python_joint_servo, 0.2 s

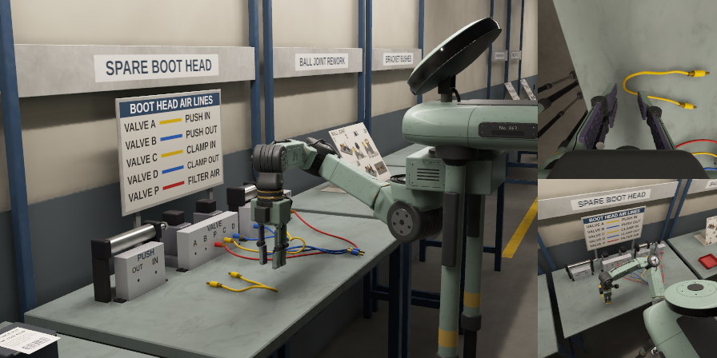R joints 22 109 -72 120 115 -95 17, 509 261 97, 0 1 -100, 100 -10 0, 33. Torso joints 607. Base. Camera -225 1637 576, 46 -87 -18, -88 -47 -2
arm.servo_j([0.391, 1.906, -1.253, 2.092, 2.015, -1.655, 0.304])
arm.gripper.move(0.033)
torso.move(0.607)
base.move(0.000, 0.000, 0.000)

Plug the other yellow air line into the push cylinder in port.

arm.servo_j([0.400, 1.943, -1.291, 2.018, 2.030, -1.643, 0.473])
